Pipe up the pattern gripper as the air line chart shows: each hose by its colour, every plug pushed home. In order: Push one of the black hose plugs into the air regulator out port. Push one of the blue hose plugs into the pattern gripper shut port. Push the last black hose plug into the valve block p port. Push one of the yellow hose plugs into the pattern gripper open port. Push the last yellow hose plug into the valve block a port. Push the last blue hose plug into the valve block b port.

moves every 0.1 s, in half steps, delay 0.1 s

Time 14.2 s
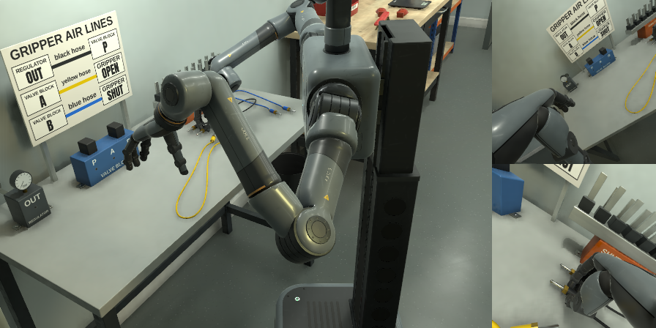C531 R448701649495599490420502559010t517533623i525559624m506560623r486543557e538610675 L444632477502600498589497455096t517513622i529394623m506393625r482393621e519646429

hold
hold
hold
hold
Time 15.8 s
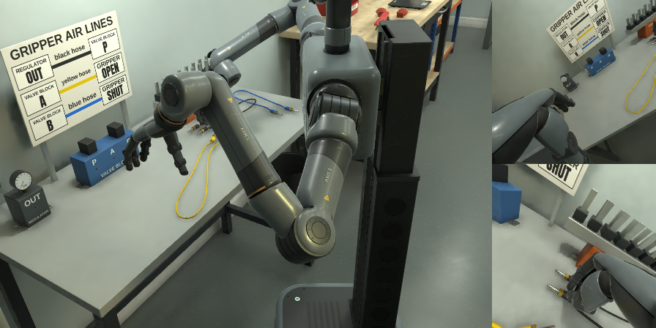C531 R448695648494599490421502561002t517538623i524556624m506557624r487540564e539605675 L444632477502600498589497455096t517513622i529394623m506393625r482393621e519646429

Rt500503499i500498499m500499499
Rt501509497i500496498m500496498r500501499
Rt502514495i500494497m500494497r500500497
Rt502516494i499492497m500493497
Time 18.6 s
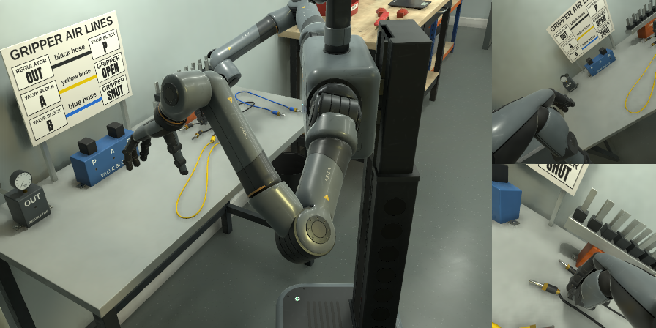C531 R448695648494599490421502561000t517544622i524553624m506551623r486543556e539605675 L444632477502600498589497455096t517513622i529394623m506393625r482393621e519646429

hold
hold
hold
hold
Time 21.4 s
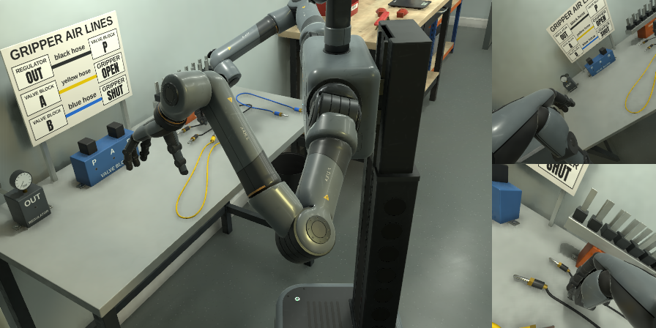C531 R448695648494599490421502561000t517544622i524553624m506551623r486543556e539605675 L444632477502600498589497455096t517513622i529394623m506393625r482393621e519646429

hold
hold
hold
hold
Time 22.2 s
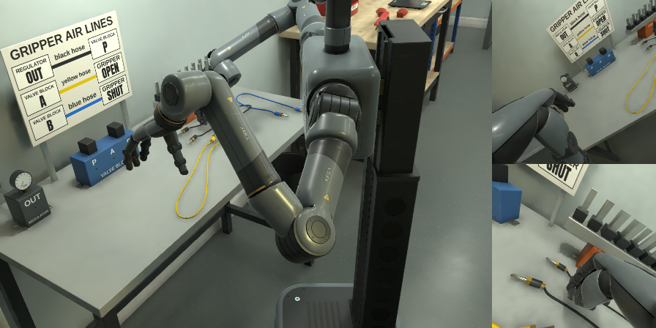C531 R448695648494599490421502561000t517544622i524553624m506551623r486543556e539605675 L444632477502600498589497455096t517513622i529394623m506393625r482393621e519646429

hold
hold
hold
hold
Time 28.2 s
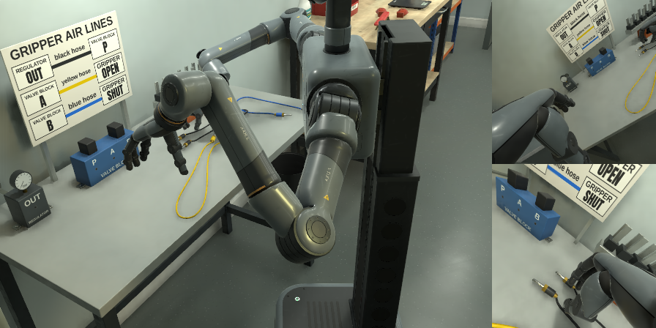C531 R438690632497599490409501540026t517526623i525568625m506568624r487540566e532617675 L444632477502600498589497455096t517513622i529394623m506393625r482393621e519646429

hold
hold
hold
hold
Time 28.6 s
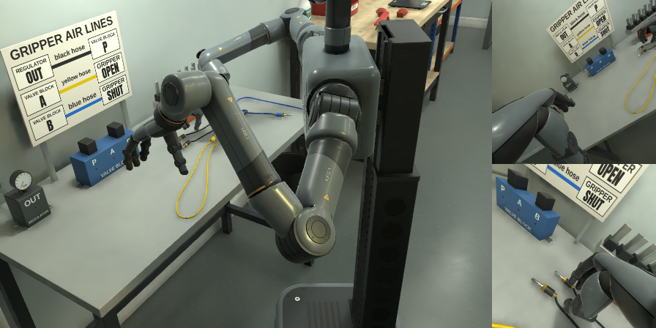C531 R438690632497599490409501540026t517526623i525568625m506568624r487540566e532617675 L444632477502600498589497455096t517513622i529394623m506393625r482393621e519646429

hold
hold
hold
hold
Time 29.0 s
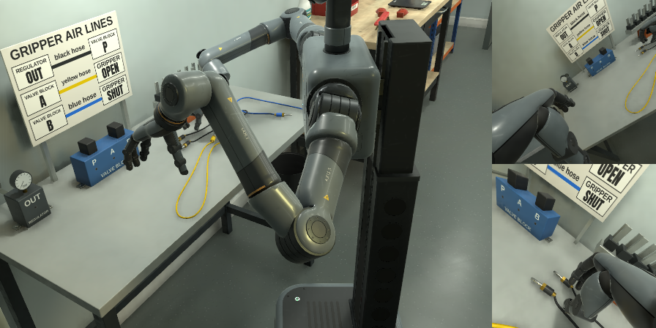C531 R438690632497599490409501540026t517526623i525568625m506568624r487540566e532617675 L444632477502600498589497455096t517513622i529394623m506393625r482393621e519646429

hold
hold
hold
hold
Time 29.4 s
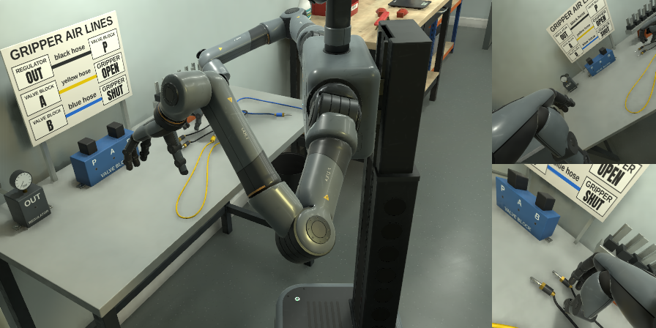C531 R438690632497599490409501540026t517526623i525568625m506568624r487540566e532617675 L444632477502600498589497455096t517513622i529394623m506393625r482393621e519646429

hold
hold
hold
hold
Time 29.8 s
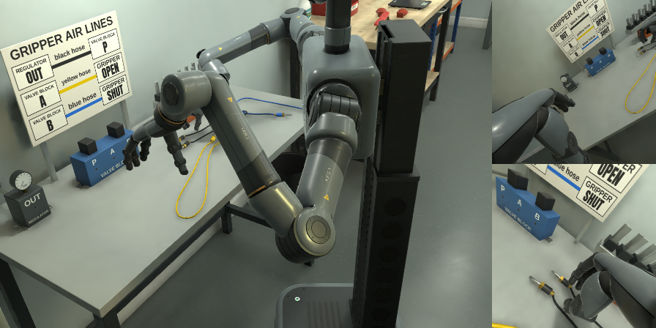C531 R438690632497599490409501540026t517526623i525568625m506568624r487540566e532617675 L444632477502600498589497455096t517513622i529394623m506393625r482393621e519646429

hold
hold
hold
hold
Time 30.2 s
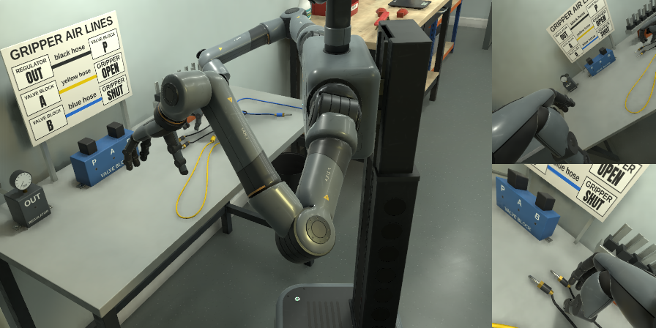C531 R438690632497599490409501540026t517526623i525568625m506568624r487540566e532617675 L444632477502600498589497455096t517513622i529394623m506393625r482393621e519646429

hold
hold
hold
hold
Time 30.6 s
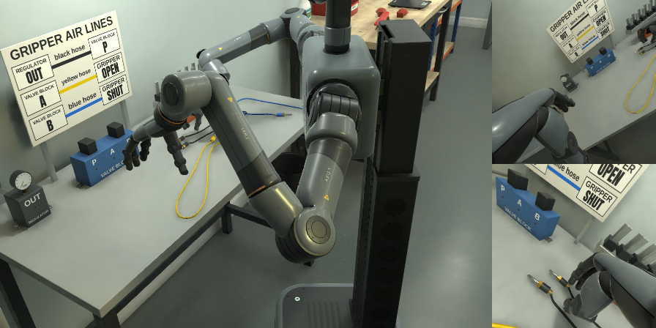C531 R438690632497599490409501540026t517526623i525568625m506568624r487540566e532617675 L444632477502600498589497455096t517513622i529394623m506393625r482393621e519646429

hold
hold
hold
hold
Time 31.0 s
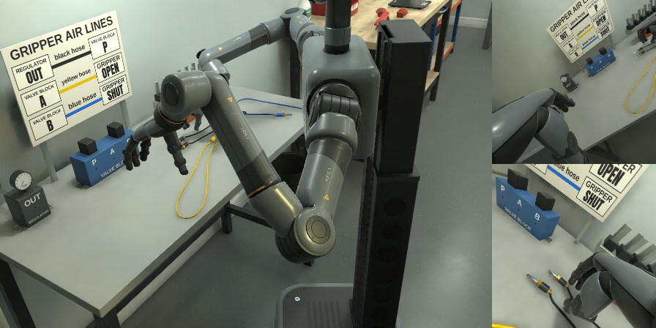C531 R438690632497599490409501540026t517526623i525568625m506568624r487540566e532617675 L444632477502600498589497455096t517513622i529394623m506393625r482393621e519646429

hold
hold
hold
hold
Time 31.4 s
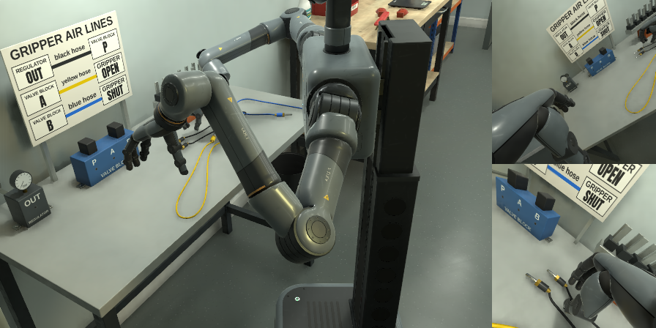C531 R438690632497599490409501540026t517526623i525568625m506568624r487540566e532617675 L444632477502600498589497455096t517513622i529394623m506393625r482393621e519646429

hold
R491506484
R484512467497502501500
R480516458497504501500
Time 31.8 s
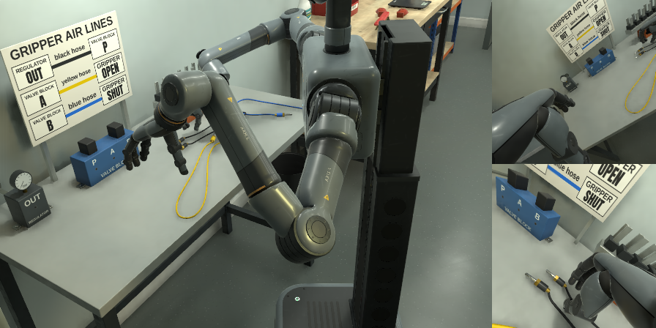C531 R437690631497599490409501540026t517526623i525568625m506568624r487540566e531618675 L444632477502600498589497455096t517513622i529394623m506393625r482393621e519646429

R477518456500506500500
R478520454
R479520457
R484526470
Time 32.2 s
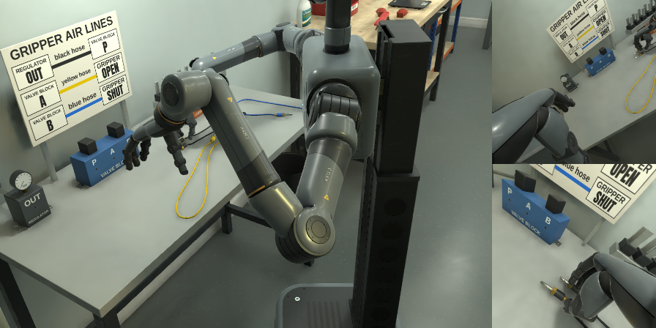C531 R433694621497599489410502543026t517526623i525568625m506568624r487540566e523629672 L444632477502600497589497455096t517513622i529394623m506393625r482393621e519646429

R492530483
R497526493
R499518497
R501510498
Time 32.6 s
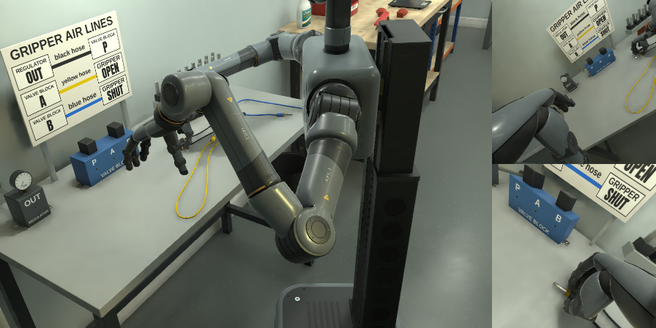C531 R430700617497599489410502543026t517526623i525568625m506568624r487540566e519635669 L444632477502600498589497455096t517513622i529394623m506393625r482393621e519646429

Rm500500501
hold
R500504500
hold
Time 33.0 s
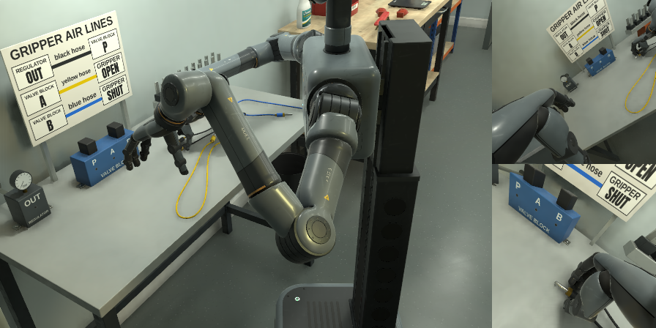C531 R430701616496599490410501543026t517526623i525568625m506568624r487540566e519635669 L444632477502600498589497455096t517513622i529394623m506393625r482393621e519646429

hold
Rt500502500i500497500m500497500
Rt500504500i500495500m500496500
Rm500496500
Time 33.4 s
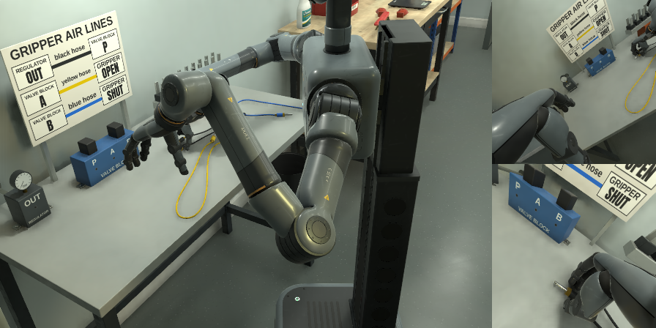C531 R430701617496599490410501543025t517526623i525567625m506567624r487540566e519635669 L444632477502600498589497455096t517513622i529394623m506393625r482393621e519646429

Rt500503500i500495500m500496500
Rt500503501i500495500m500496501
Ri500495500m500496501
Rt500504500i499495500m500496501
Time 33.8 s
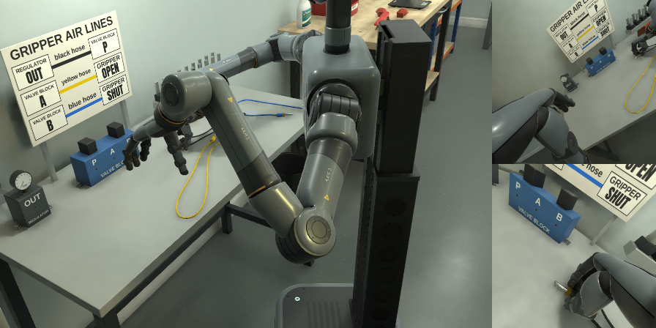C531 R430701616496599490410501543015t517530623i525561625m506561624r487540566e519635669 L444632477502600498589497455096t517513622i529394623m506393625r482393621e519646429

Rt500500499i500500499m500495500
R503504499t500503499i500498499m500499500
Rt501510498i500495499m500498499r500500499
Rt502517496i499492498m500496498r500500497
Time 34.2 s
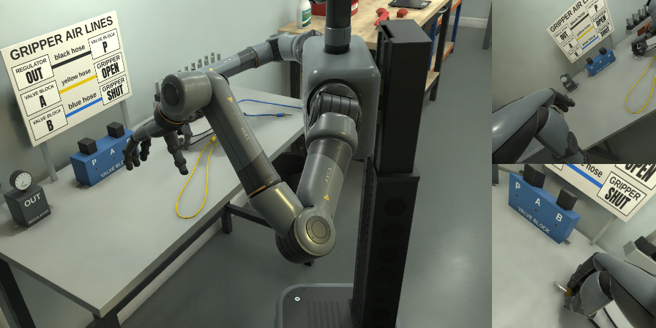C531 R430701617496599490410501543013t516529624i525559624m506558625r487540566e519635669 L444632477502600498589497455096t517513622i529394623m506393625r482393621e519646429

Rt502520494i499490497m500493497
Rr500500497
Ri499490496m500492496r500500497
Rr500500497
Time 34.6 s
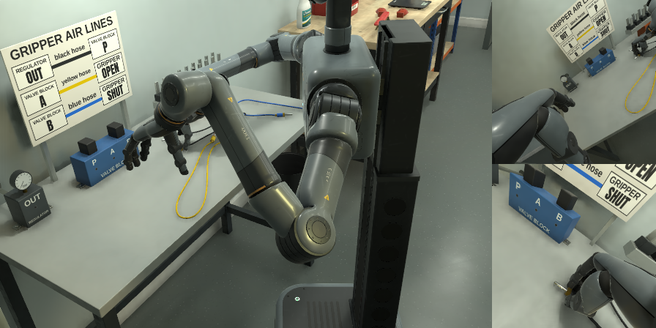C531 R430701616496599489410501543010t516533624i525559625m506558624r487540563e519635669 L444632477502600498589497455096t517513622i529394623m506393625r482393621e519646429

Rr500500497
hold
Rm500493497r500501497
hold
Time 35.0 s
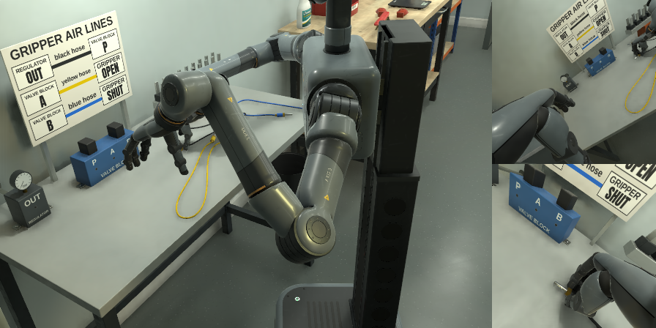C531 R430701616496599489410501543010t516532624i525559625m506558624r487540560e519635669 L444632477502600498589497455096t517513622i529394623m506393625r482393621e519646429

hold
Rr500501499
hold
hold
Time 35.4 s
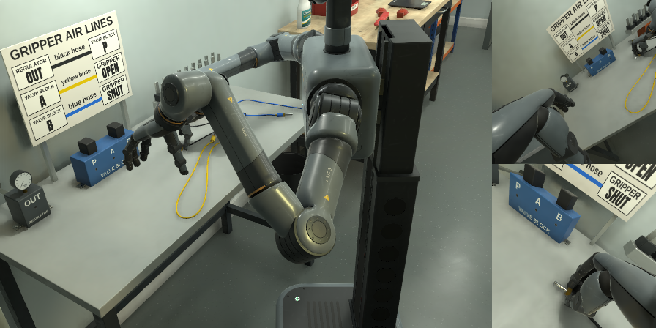C531 R430701616496599489410501543010t516532624i525559625m506558624r487541558e519635669 L444632477502600498589497455096t517513622i529394623m506393625r482393621e519646429

hold
hold
R500500500t502514496i499492498m500494498r500501499
R500498500t501505499i500497499m500498499r500501500
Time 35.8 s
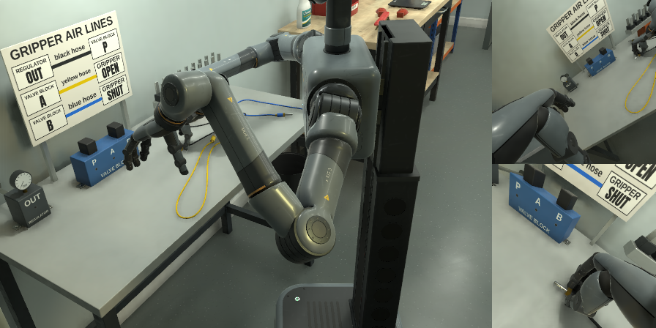C531 R430701616496599489410501543010t516532624i525559625m506558624r487542557e519635669 L444632477502600498589497455096t517513622i529394623m506393625r482393621e519646429

Rt500499500i500501500m500501500r500499500
R501498503t500499500r500499501
R504496508t500498500i500502500m500502500
R507498512t500498500i500502500m500502500
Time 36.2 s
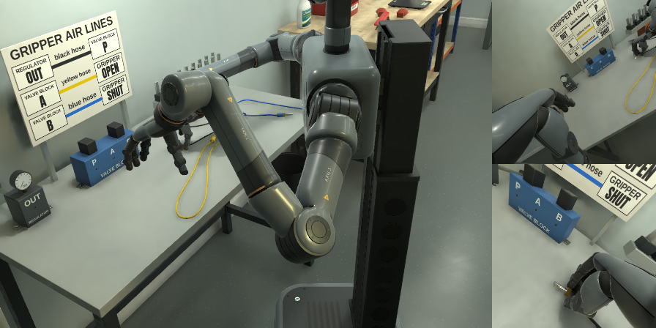C531 R430701617496599489410501543013t516530624i525560625m506559624r487542557e519635669 L444632477502600498589497455096t517513622i529394623m506393625r482393621e519646429

R506502509t500495500i501506500m500506500r500500501
R502506504t500497500r500499505
R500506500r500498506
R500504500r500499506
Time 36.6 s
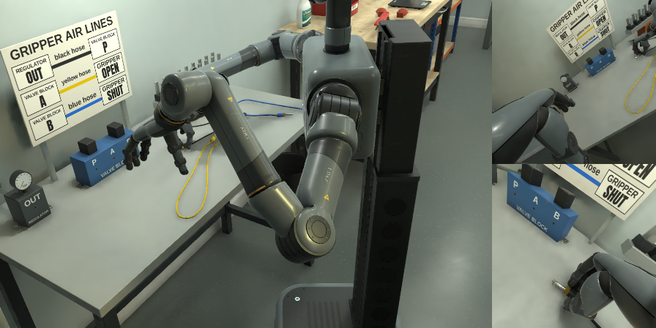C531 R431701618496599489410501543022t516527624i525565625m506564624r487541559e520634670 L444632477502600498589497455096t517513622i529394623m506393625r482393621e519646429

R500504500m500503501r500500504
Rm500503501r500500503
Rt501501499m500504501
hold
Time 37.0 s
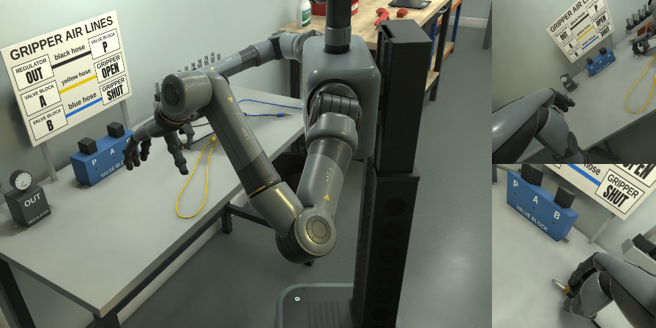C531 R431701618496599489410501543023t516527624i525566625m506565624r487540565e520634670 L444632477502600498589497455096t517513622i529394623m506393625r482393621e519646429

hold
Rm500504502
Rt500502501i500496500m500501502
Rt500504500i499494499m500497501
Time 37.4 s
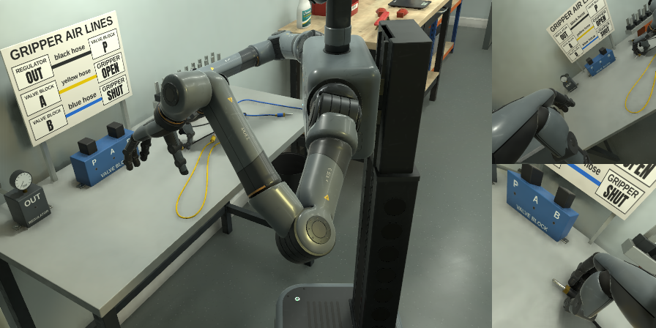C531 R431701618496599489410501543022t517528623i525566625m506565624r487540566e520634670 L444632477502600498589497455096t517513622i529394623m506393625r482393621e519646429

Ri499494500
Rt500505500i499494500m500496500
Rm500496500
Rt500499500i500500499m500496500
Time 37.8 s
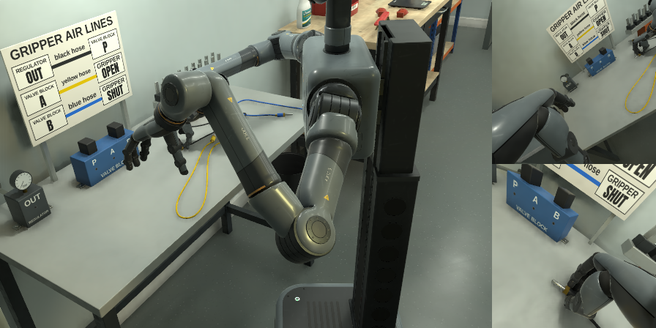C531 R431701618496599490410501543014t517531623i525561625m506562624r487540566e520634670 L444632477502600498589497455096t517513622i529394623m506393625r482393621e519646429

Ri500501499m500496500
Rt500505499i500496499m500500499
Rt501513497i499492499m500498499r500500499
Rt502518495i499490498m500496498r500500497
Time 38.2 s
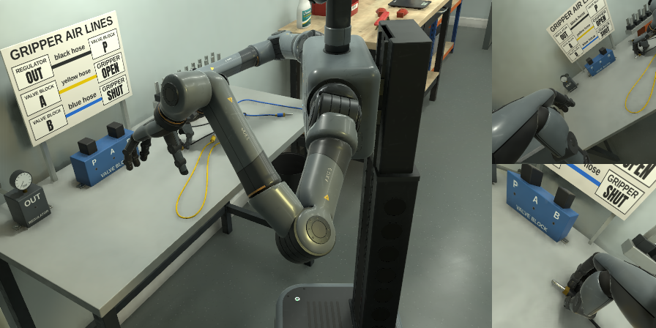C531 R431701618496599489410501543013t517530624i525560624m506559624r487540566e520634670 L444632477502600498589497455096t517513622i529394623m506393625r482393621e519646429

Rt502519494i499489497m500494498
Ri499489496r500500497
Rr500500497
hold
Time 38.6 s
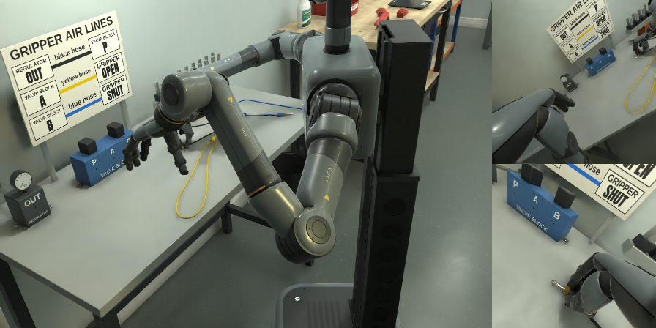C531 R431701618496599489410501543010t516533623i525559625m506559624r487540563e520634670 L444632477502600498589497455096t517513622i529394623m506393625r482393621e519646429

Rr500500497
hold
Rr500501497
hold
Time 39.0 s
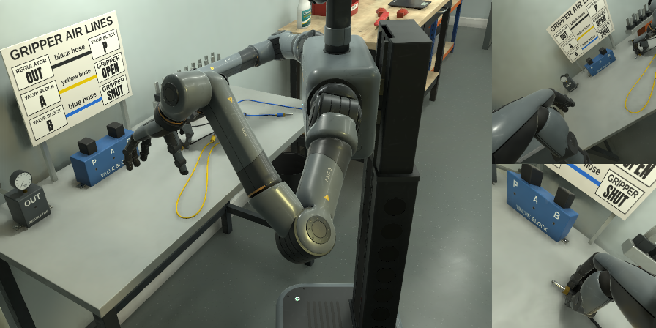C531 R431701618496599489410501543010t516533623i525559625m506559624r487540559e520634670 L444632477502600498589497455096t517513622i529394623m506393625r482393621e519646429

R502498501
R502490501i499489496r500501499
R500478500
R500468500500502500500
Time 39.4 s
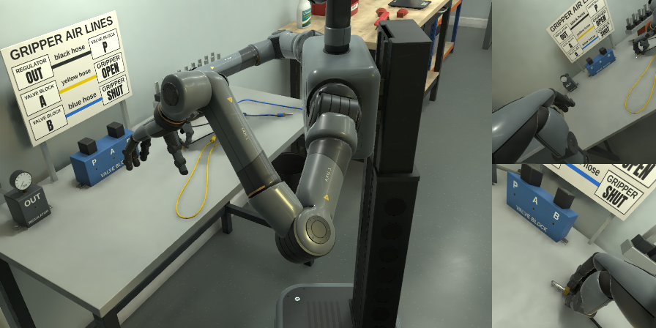C531 R431700618496599489410501543010t516533623i525559625m506559624r487541558e520633670 L444632477502600498589497455096t517513622i529394623m506393625r482393621e519646429

R506468502500512500500r500501499
R512470501498522499500
R514474500498534499500
R513476502499542497500
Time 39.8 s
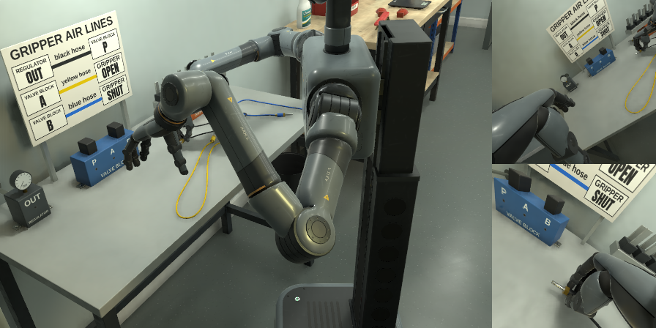C531 R433693619495599489416502554010t516533623i525559625m506559624r486543557e520631671 L444632477502600498589497455096t517513622i529394623m506393625r482393621e519646429

R516478501499546497500
R516478501498548496500
R519480501498550496500
R521480502497548498500t504517494
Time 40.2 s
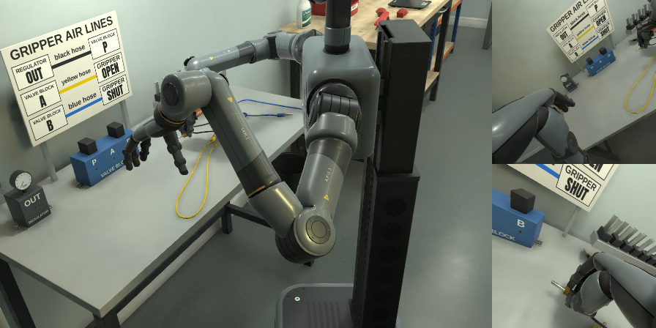C531 R436688619493599489439505579010t516533623i525558625m506559624r486543556e516633668 L444632477502600498589497455096t517513622i529394623m506393625r482393621e519646429

R523484501498548499500e475502488
R523486501499548497500e471488490
R525488502498548496500e472480491
R528488502497548498500e477476494
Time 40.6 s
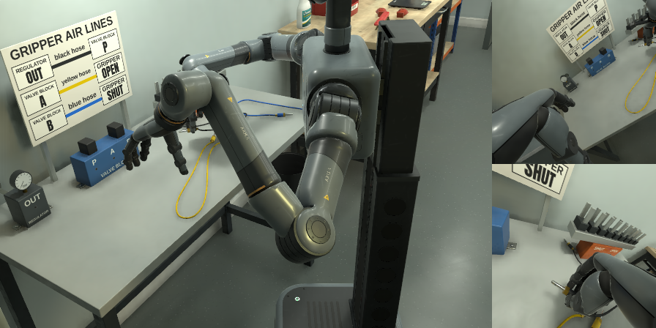C531 R441685619490599490471506596010t517533623i525559625m506559624r486543556e510633666 L444632477502600497589497455096t517513622i529394623m506393625r482393621e519646429

R529490503497548498500e478478493
R529494503497548498500e480476494
R527496503498548499500e483476496
R527496503498548499500e484476494
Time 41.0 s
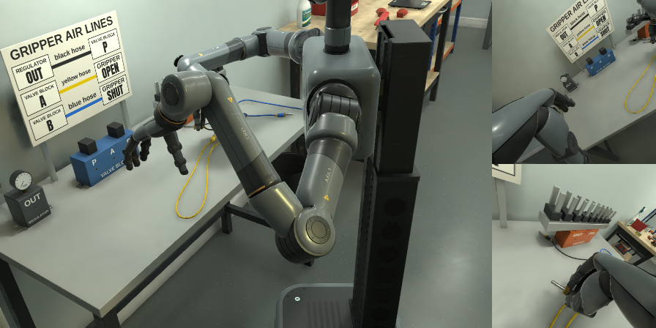C531 R447683619488599492507509599010t517533623i525559625m506559624r486543556e506628665 L444632477502600498589497455096t517513622i529394623m506393625r482393621e519646429

R528498502497548501500e489474498
R528498502497544501500e494474501
R523498501496538499500e497482501
R518498502497530501500e498490499
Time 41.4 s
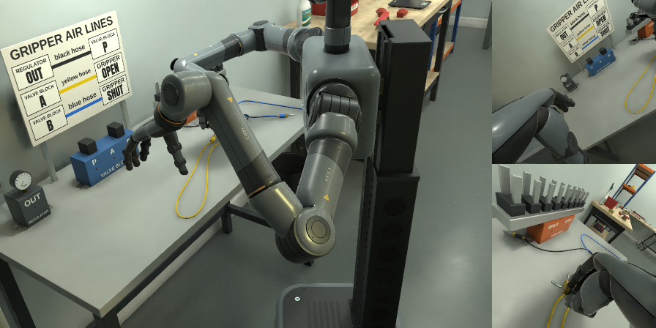C531 R453682619485599495540511591010t517533623i525559625m506559624r486543556e504623664 L444632477502600498589497455096t517513622i529394623m506393625r482393621e519646429

R509500501498518499500
R503500499
hold
hold
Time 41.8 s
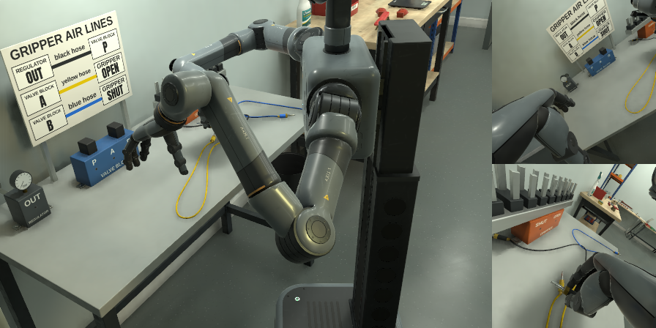C531 R454682619484599495550512586010t517533623i525559625m506559624r486543556e504622664 L444632477502600498589497455096t517513622i529394623m506393625r482393621e519646429

hold
B503500506
B508500517
B513500532
R495500497t503516495i499488496 L496502495 B518501544
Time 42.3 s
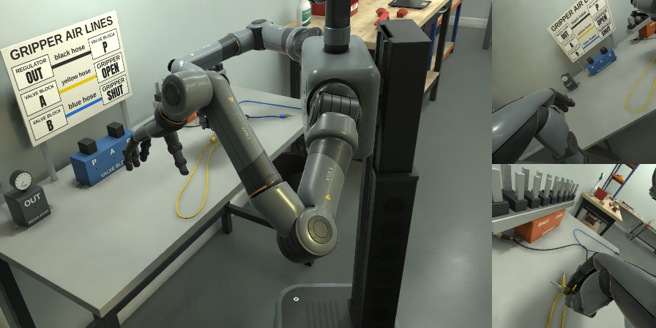C531 R452682617484599495548512587010t517533623i525559625m506559624r486543556e500622663 L445631475502600497590497456096t517513622i529394623m506393625r482393621e520646428

B522501554
R498500496 B526502562
R499500497 B529502568
B532502573
